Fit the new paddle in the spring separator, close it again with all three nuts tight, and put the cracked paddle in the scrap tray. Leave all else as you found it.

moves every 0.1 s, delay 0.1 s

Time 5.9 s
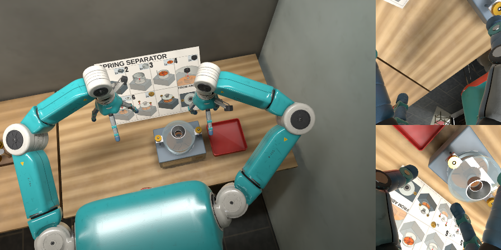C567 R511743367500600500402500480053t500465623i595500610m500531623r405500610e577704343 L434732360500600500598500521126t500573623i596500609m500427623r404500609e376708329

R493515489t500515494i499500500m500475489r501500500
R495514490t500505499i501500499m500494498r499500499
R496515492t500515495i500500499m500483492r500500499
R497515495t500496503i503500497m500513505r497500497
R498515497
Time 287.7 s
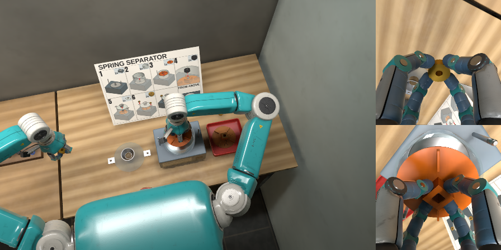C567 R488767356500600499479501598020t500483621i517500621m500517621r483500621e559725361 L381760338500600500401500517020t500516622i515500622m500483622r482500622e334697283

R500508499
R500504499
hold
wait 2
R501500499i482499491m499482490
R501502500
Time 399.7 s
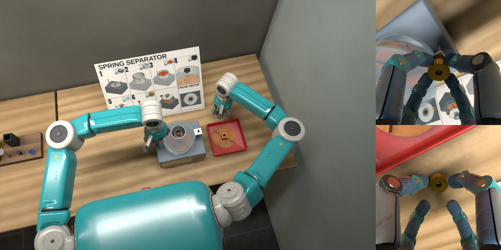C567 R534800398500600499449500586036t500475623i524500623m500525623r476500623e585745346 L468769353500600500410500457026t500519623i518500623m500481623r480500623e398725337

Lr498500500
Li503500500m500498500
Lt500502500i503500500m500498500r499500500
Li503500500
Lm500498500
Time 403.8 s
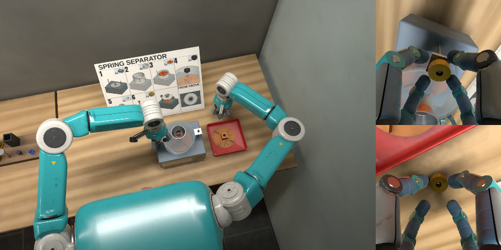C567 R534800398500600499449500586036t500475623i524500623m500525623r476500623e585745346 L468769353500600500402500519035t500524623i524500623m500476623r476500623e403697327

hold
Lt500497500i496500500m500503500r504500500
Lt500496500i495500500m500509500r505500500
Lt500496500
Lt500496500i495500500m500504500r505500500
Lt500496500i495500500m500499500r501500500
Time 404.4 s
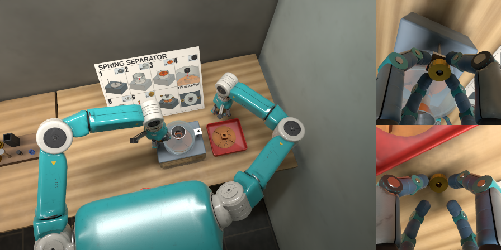C567 R534800398500600499449500586036t500475623i524500623m500525623r476500623e585745346 L468769353500600500401500517025t500520623i520500623m500482623r480500623e403697327

L500499499t500501500i499500499m500502499r502500499
Lt500495497i491500496m500512495r511500495
Lt500489495i485500492m500519491r518500491
Lt500489495i485500492r518500491
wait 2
L500499499500508500500
L500499499500517500500
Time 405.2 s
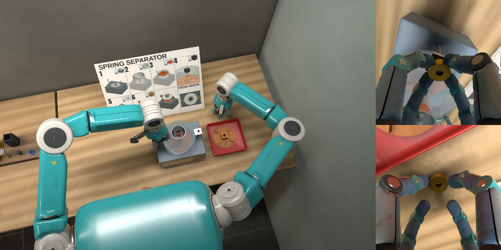C567 R534800398500600499449500586036t500475623i524500623m500525623r476500623e585745346 L468769353500600500402500518021t500518622i516500622m500483622r482500623e403697327

L500499499500526500500
L500499499500534500500
L500499499501543500500
L500499499501549500500
L500499499500552500500
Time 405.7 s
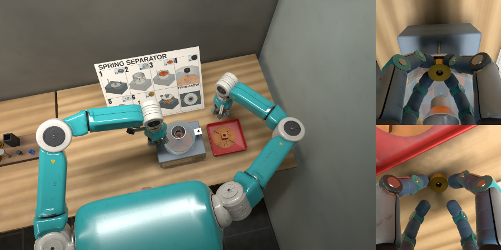C567 R534800398500600499449500586036t500475623i524500623m500525623r476500623e585745346 L468769352500600500431500572021t500518622i516500622m500484622r482500623e401702330

L501499499500552500500
L501499499500552500500t500490495i487500493
L501499499500553500500t500489494i485500492m500517491r518500491
L502499498500552500500t500487493i483500491m500520489r520500490
L501499498500552500500t500486492i480500489m500522487r522500488
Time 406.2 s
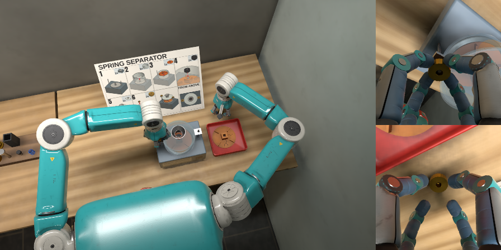C567 R534800398500600499449500586036t500475623i524500623m500525623r476500623e585745346 L468769352500600500520500598021t500518622i516500622m500484622r482500622e399708332

L501498498500553500500t500485492i479500488m500523487r522500487
L501498498500553500500
L501498498500553500500
L501498498500552500500
L501498498500552500500
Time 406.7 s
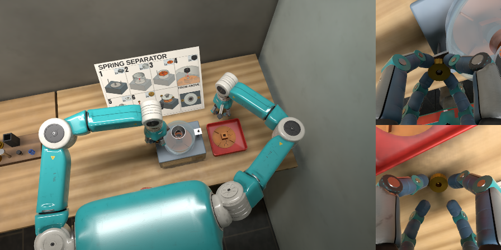C567 R534800398500600499449500586036t500475623i524500623m500525623r476500623e585745346 L468769352500600500592500539020t500518622i516500622m500484622r483500622e398714334

L501499498500552500500
L501498497500552500500
L501499497500553500500
L501499497499553500500
L501499497499552500500
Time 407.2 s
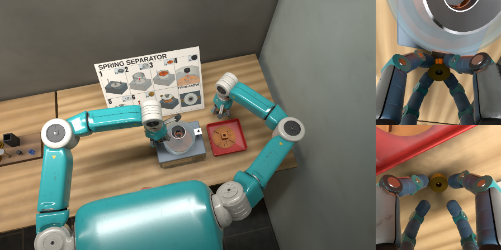C567 R534800398500600499449500586036t500475623i524500623m500525623r476500623e585745346 L468769353500600500589500455020t500517622i516500622m500484622r483500622e398718335

L500499497500553500500
L500499497500552500500
L500499497500552500500
L500498497500553500500
L500498497500553501500
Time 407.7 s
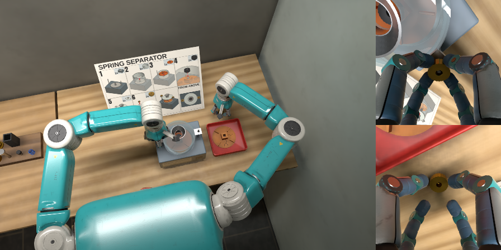C567 R534800398500600499449500586036t500475623i524500623m500525623r476500623e585745346 L468769353500600500514500401020t500517622i516500622m500484623r483500622e398722336

L500499498500552501500
L499499498500552500500
L499499498500551500500
L499499498500543501500t500487493i482500491m500521488r520500490
L500499499500531501500t500485492i480500489m500523486r522500488
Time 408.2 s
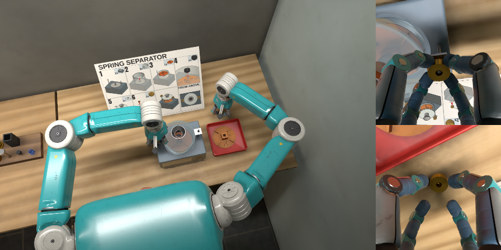C567 R534800398500600499449500586036t500475623i524500623m500525623r476500623e585745346 L468769353500600500421501439020t500517622i516500622m500484623r482500622e398725337

L500499499500517500500
L499499499500506500500t500487494i483499492m500520489r519499490
Lt500490495i487499494m500517491r516499492
Lr516499492
Lt500492496i489500495m500514493r513500494
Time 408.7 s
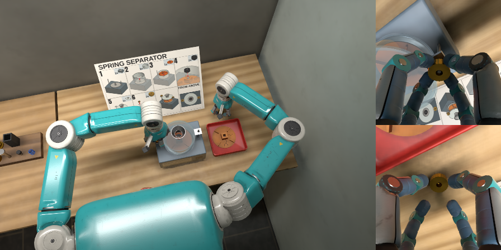C567 R534800398500600499449500586036t500475623i524500623m500525623r476500623e585745346 L468769353500600500410500457023t500518622i517500623m500482623r481500623e398725337

Lt500497499i496500498m500505498r505500498
Lt500501500i501500500m500499500r499500500
Lt500502500i502500500m500498500r498500500
Lt500503500i503500500m500497500r497500500
L500499499t500504500i503500500m500497500r497500500
Lt500502500
Lt500501500i503500500m500497500r498500500
Lt500501500i503500500r498500500
Lm500498500
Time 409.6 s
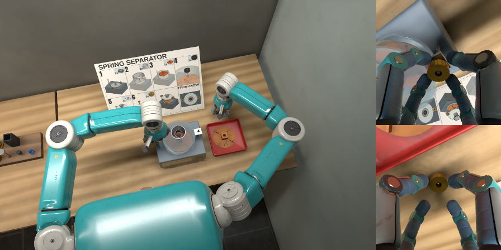C567 R534800398500600499449500586036t500475623i524500623m500525623r476500623e585745346 L468769353500600500410500457031t500522622i521500623m500478623r477500623e398725337

L500498499500498500500t500502500
L500499499500489500500i501500500m500499500
L500499499500477500500
L500499499500464500500
L500498499500454500500
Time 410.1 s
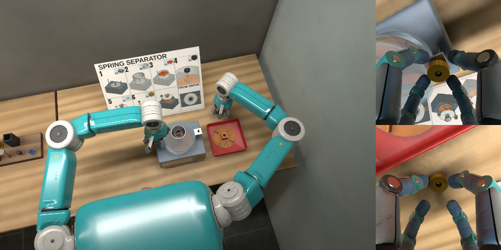C567 R534800398500600499449500586036t500475623i524500623m500525623r476500623e585745346 L468770353500600500418500442034t500524622i523500623m500476623r476500623e398725337

L500498499500450500500
L500499499500450500500
L500499499500450500500
L501498499500449500500
L501498499500449500500e499491498
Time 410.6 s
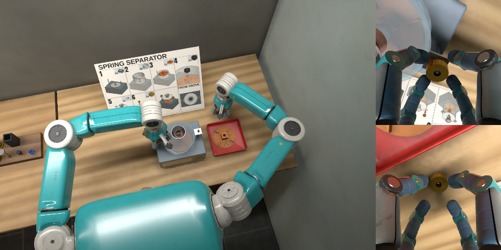C567 R534800398500600499449500586036t500475623i524500623m500525623r476500623e585745346 L468769353500600500503500400035t500524622i524500623m500476623r476500623e398722336

L500499499500449500500
L500499499500450500500
L501499499500450500500
L501498499501450500500
L500499499501450500500
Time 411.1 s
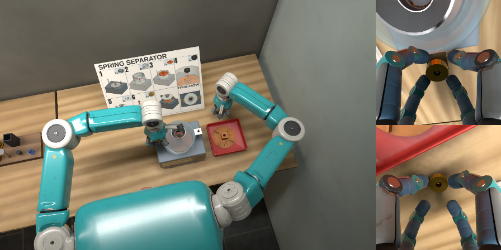C567 R534800398500600499449500586036t500475623i524500623m500525623r476500623e585745346 L468769352500600500583500444035t500524622i524500623m500476623r476500623e398718335

L499499499500449500500
L500498499500449500500
L500498499500450500500
L500499499500450500500
L500499499500449500500
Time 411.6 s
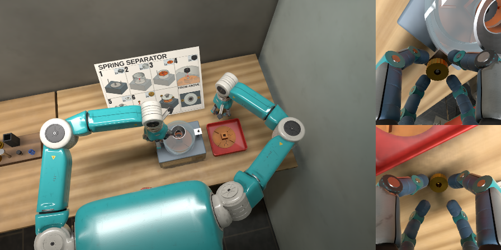C567 R534800398500600499449500586036t500475623i524500623m500525623r476500623e585745346 L468769352500600500597500524035t500524622i524500623m500476623r476500623e398715335

L500499500500449500500
L500498499500450500500
L500498499500450500500e502486495
L500499499500449500500
L500499499500450500500
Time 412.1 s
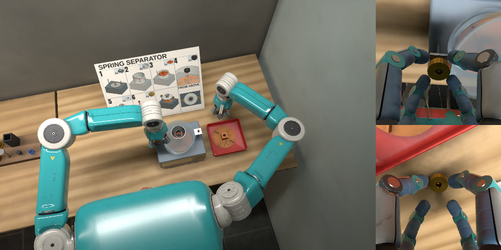C567 R534800398500600499449500586036t500475623i524500623m500525623r476500623e585745346 L468769352500600500529500596035t500524622i524500623m500476623r476500623e399708332

L500499499500450500500
L500499499500449500500
L500498499500449500500
L500498499500450500500
L500498499500450500500
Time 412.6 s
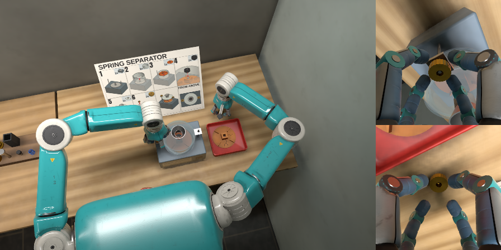C567 R534800398500600499449500586036t500475623i524500623m500525623r476500623e585745346 L468769352500600500440500580035t500524622i524500623m500476623r476500623e401702330

L501498499500451500500
L501498499500458500500
L500499499500468500500
L500499499500483500500
hold
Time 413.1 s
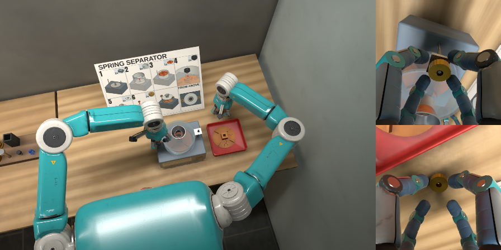C567 R534800398500600499449500586036t500475623i524500623m500525623r476500623e585745346 L468769353500600500402500522035t500524622i524500623m500476623r476500623e402697327

hold
L500499499500500500500
hold
Lt500497500i497500500m500504500r504500500
Lt500491500i496500500m500505500r505500500
Lt500491501
Lt500496500i496500500m500505500r505500500
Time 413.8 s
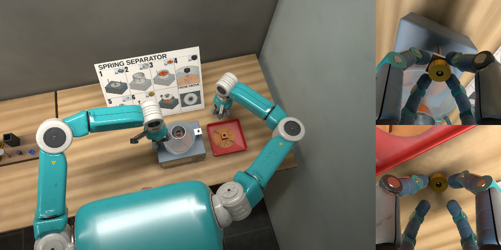C567 R534800398500600499449500586036t500475623i524500623m500525623r476500623e585745346 L468769353500600500401500517025t500518623i521500623m500480623r479500623e403697327

Lt500502500i496500500m500505500r500500499
Li496500501m500501500
Lt500498499i499500500m500502499r502500499
Lt500491497i492500496m500511495r512500496
Lt500486494i485500491m500518491r519500492
Li485500491m500518490r519500491
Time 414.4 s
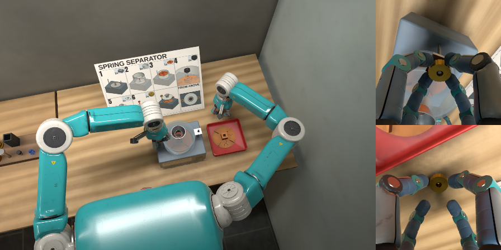C567 R534800398500600499449500586036t500475623i524500623m500525623r476500623e585745346 L468769353500600500401500517023t500518623i517500623m500482623r480500623e403697327

Li486500492
Lm500517491
Lt500488494i487500493
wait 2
L500498499500508500500
L500498499500517500500
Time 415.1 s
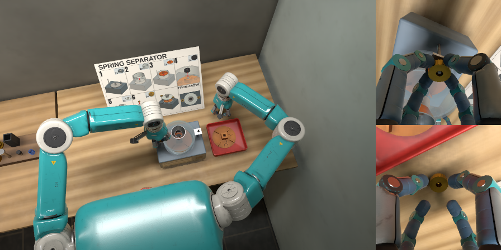C567 R534800398500600499449500586036t500475623i524500623m500525623r476500623e585745346 L468770353500600500402500521021t500517623i516500622m500483623r481500623e403697327

L500498499500526500500
L500498499500534500500
L500498499500543500500
L500498499500549500500
L501498499500551500500
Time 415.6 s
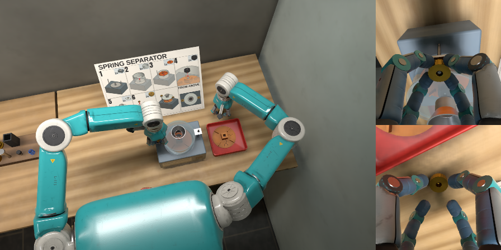C567 R534800398500600499449500586036t500475623i524500623m500525623r476500623e585745346 L468770352500600500438500578021t500517623i516500622m500483623r482500623e400703330

L501499499500552500500
L501498499500552500500t500487494i486500493m501518491r519500491
L501498499500553500500t500485492i483500491m501520489r521500489
L501498498500553500500t500483491i481500490m501522487r523500487
L501498498500552500500i480499488m501523486r524499486
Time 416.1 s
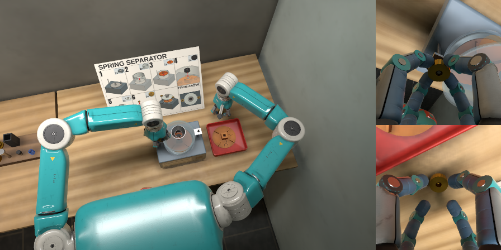C567 R534800398500600499449500586036t500475623i524500623m500525623r476500623e585745346 L468770352500600500530500596021t500517623i516500622m500483623r482500623e399709333

L501498498500552500500m501523486
L501498498500552500500i480499489m501523487
L501499498500552500500
L501499498500552500500i480499489m501523487
L501498497500553500500i480499489m501523486r523499486
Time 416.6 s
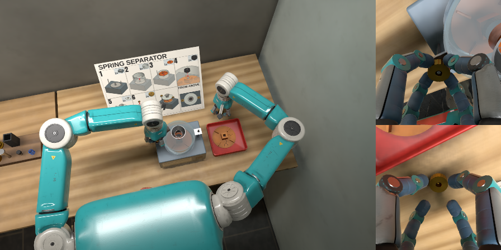C567 R534800398500600499449500586036t500475623i524500623m500525623r476500623e585745346 L468770353500600500595500530021t500517623i516500622m500483623r483500622e398715335

L501498497500553500500i480499489m501523486r523499486
L501499497500553500500t500483490i480499489m502523486r523499486
L500499497500552500500i480499489m502523486r523499486
L500498497500552500500i480499489m502523487r523499487
L500498498500552500500i480499489m502523487r523499487
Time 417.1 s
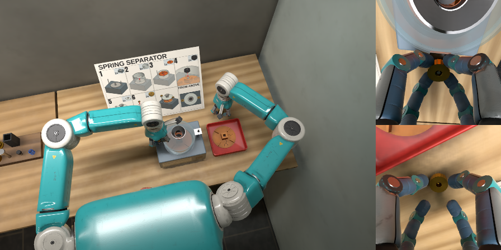C567 R534800398500600499449500586036t500475623i524500623m500525623r476500623e585745346 L468770353500600500579500439020t500517623i516500622m500483623r483500622e398719336

L500498498500553500500i480499489m502523487r523499487
L500499498500553501500i480499489m502523486r523499486
L500499498500552501500i480499489m502523486r523499486
L500499498500552500500i480499489m502524486r523499486
L500499498500553500500t501485492i483499491m503521488r521499488
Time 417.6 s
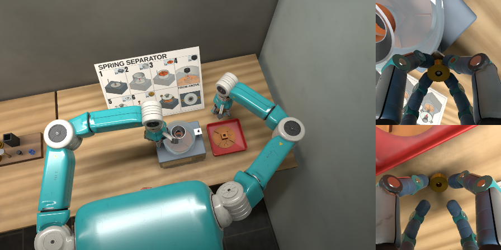C567 R534800398500600499449500586036t500475623i524500623m500525623r476500623e585745346 L468770353500600500494500400020t500517622i516500622m500483623r483500622e398723336

L500499498500552500500t501483491i480499489m503524486r523499486
L500499498500552500500i480499489m503524486r524499486
L500498498500551501500t501486493i484498492m503520489r521499489
L500498498500543501500t501484491i482498490m503523487r523499487
L500498499500532500500t501483491i481498490m503524486r524498486
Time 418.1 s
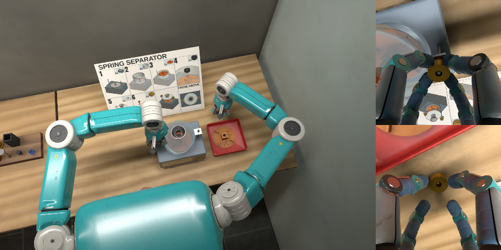C567 R534800398500600499449500586036t500475623i524500623m500525623r476500623e585745346 L468770353500600500421500439021t500517623i516500622m500483623r482500623e398725337

L500498499500517500500i481498489m503523486r524498485
L500499499500506500500t501485492i484498492m503520489r521498488
Lt501488494i487498494m503517491r517498491
Lt501488494i487498494m503517491r517498491
Lt500491496i490499496m503513494r513499494
Lt500497498i496500498m501505498r505500498
Lt500501500i501500500m500499500r499500500
Lt500502500i502500500m500498500r498500500
Lt500503500i503500500m500497500r497500500
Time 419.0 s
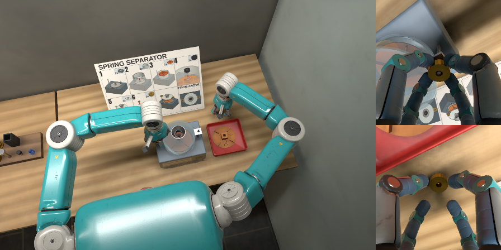C567 R534800398500600499449500586036t500475623i524500623m500525623r476500623e585745346 L468770353500600500409500458024t500519623i518500623m500481623r480500623e398725337

Lt500504500i504500500m500496500r497500500
Lt500504500i505500500m500496500r496500500
L500498499r498500500
Lt500502500m500498500
Lr499500500
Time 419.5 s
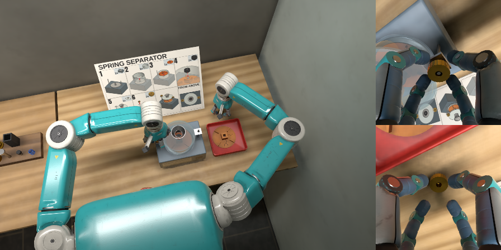C567 R534800398500600499449500586036t500475623i524500623m500525623r476500623e585745346 L468770353500600500409500457035t500524623i523500623m500476623r476500623e398725337

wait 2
L500499499500498500500
L500499499500488500500i501500501
L500499499500476500500
L500498499500464500500
L500498499500455500500
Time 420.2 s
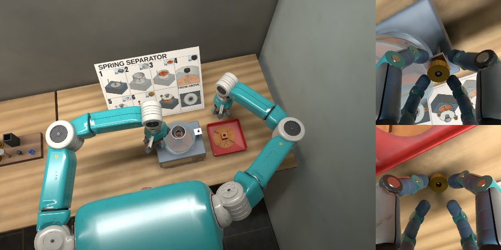C567 R534800398500600499449500586036t500475623i524500623m500525623r476500623e585745346 L468770353500600500423500437035t500524623i524500623m500476623r476500623e398725337

L500499500500451500500
L500499499500449500500
L500499499500449500500
L501499499500449500500
L501499499500449500500
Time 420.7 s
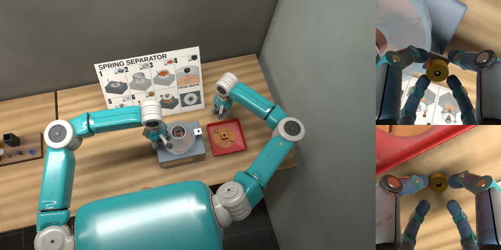C567 R534800398500600499449500586036t500475623i524500623m500525623r476500623e585745346 L468770353500600500503500400035t500524623i525500624m500476623r476500623e398722336

L500498499500450500500
L500498499500450500500
L500499499500450500500
L500499499500449500500e501490498
L500498499500449501500
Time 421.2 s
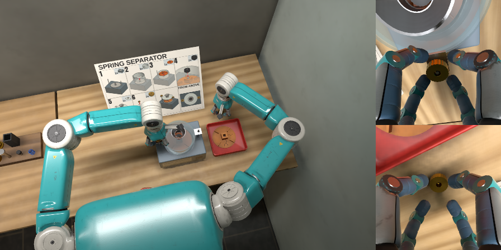C567 R534800398500600499449500586036t500475623i524500623m500525623r476500623e585745346 L468770352500600500582500443035t500524623i525500624m500476623r476500623e398718336

L500498499500450500500
L500499499500450500500
L500499499500450500500
L500499499500450500500
L500498499500449500500
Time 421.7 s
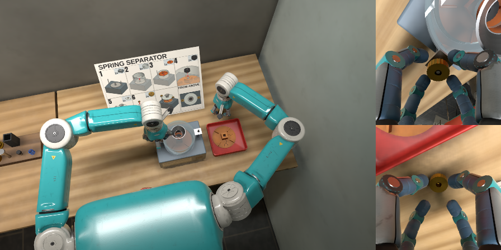C567 R534800398500600499449500586036t500475623i524500623m500525623r476500623e585745346 L468770352500600499594500533035t500524623i525500624m500476623r476500623e398714334

L500498499500450500500
L500499499500450500500
L500499499500449501500
L500498499500449501500
L501498500501449500500
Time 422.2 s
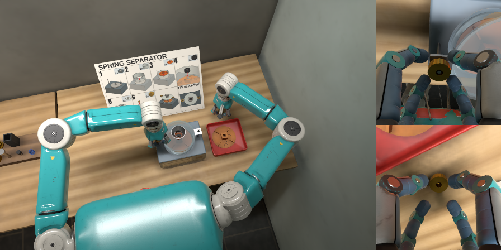C567 R534800398500600499449500586036t500475623i524500623m500525623r476500623e585745346 L468770352500600499538500593035t500524623i525500624m500476623r476500623e398710333

L500499499500450500500
L500499499500450500500
L500498499500450500500
L501498499500449500500
L501499499500450500500
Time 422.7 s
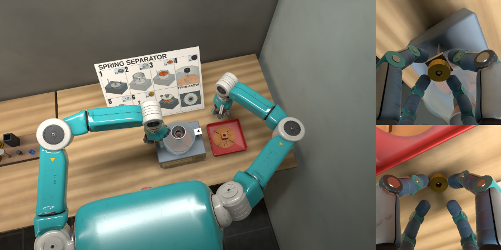C567 R534800398500600499449500586036t500475623i524500623m500525623r476500623e585745346 L468770352500600500440500580035t500524623i525500624m500476623r476500623e400703330

L500499499500452500500
L500498499500459500500
L500498499500468500500e505489494
L500499500500482500500
hold
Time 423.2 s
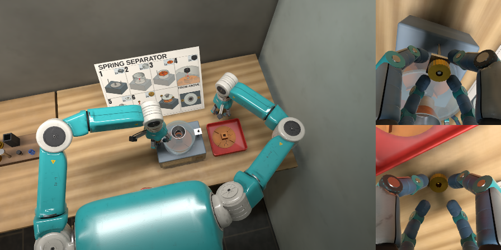C567 R534800398500600499449500586036t500475623i524500623m500525623r476500623e585745346 L468770353500600500402500519035t500524623i525500624m500476623r476500623e402698328

hold
hold
L501498498t500496500i495500500m500504500r504500500
Lt500495500i494500500m500505500r510500500
Li494500500m500505500r505500500
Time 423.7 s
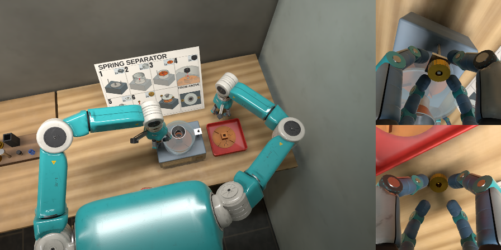C567 R534800398500600499449500586036t500475623i524500623m500525623r476500623e585745346 L468770353500600500401500517030t500521623i522500624m500479623r479500623e403698328

Lt500495500i494500499m500505500r505500500
L500499499t500495500i495500499m500505500r500500499
Lt500498499i496500498m500504498r505500498
Lt500494496i490500495m500510495r513500494
Lt500489494i484500492m500516491r519500491
Li484500491m500517491r519500490
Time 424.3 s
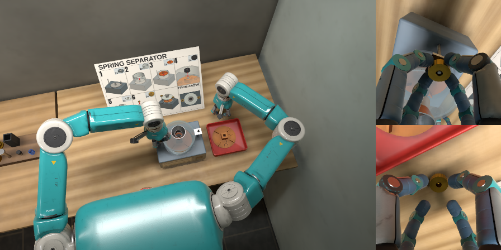C567 R534800398500600499449500586036t500475623i524500623m500525623r476500623e585745346 L468770353500600500401500517023t500518623i517500623m500482623r481500623e403698328

Li484500492m500516492r518500491
hold
hold
L500498499500508500500
L500498499500517500500
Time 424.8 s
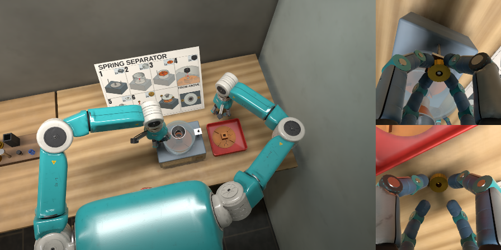C567 R534800398500600499449500586036t500475623i524500623m500525623r476500623e585745346 L468770353500600500402500518022t500518622i516500622m500483622r482500623e403698328

L500498499500526500500
L500498498500534500500
L500498499500543500500
L500498499500549500500
L500498499500551500500
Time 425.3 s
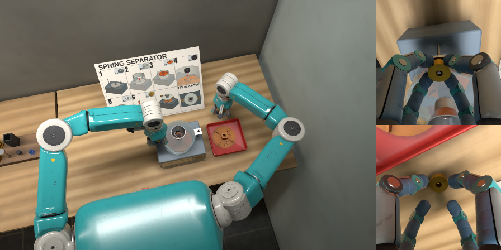C567 R534800398500600499449500586036t500475623i524500623m500525623r476500623e585745346 L468770353500600500431500572021t500518622i516500623m500483622r482500623e401702330

L500498499500552500500m499515492
L500498498500552500500m499515492
L500498498500553500500t500489495m499515492
L500498498500553500500
L501498498500553499500t500487494i482500491m499517491r520500490
